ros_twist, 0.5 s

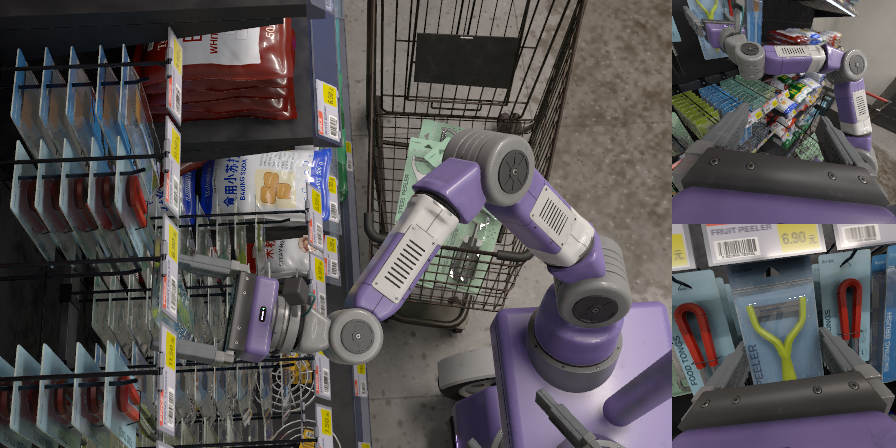R 629 -65 1376, 95 -15 28, -16 -99 1, 92. L 234 88 1316, 51 -82 -26, -85 -52 -3, 94. Camera 448 274 2379, -2 -39 -92, -100 5 0

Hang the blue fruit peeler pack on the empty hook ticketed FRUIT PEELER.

right_twist: {linear: {x: 0.001, y: 0.001, z: 0.037}, angular: {x: 0.00, y: 0.00, z: 0.00}}
right_gripper: {position: 0.086}
left_twist: {linear: {x: 0.000, y: 0.000, z: 0.000}, angular: {x: 0.00, y: 0.00, z: 0.00}}
left_gripper: {position: 0.094}
